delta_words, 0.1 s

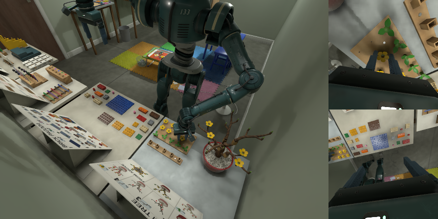R -332 324 741, 0 100 0, -83 0 56, 110. L 108 751 429, 0 100 0, -100 0 -9, 31. Base. Camera 779, 0 76 65, 100 -1 0

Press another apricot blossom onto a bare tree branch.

L up 10 close 4 B500500500
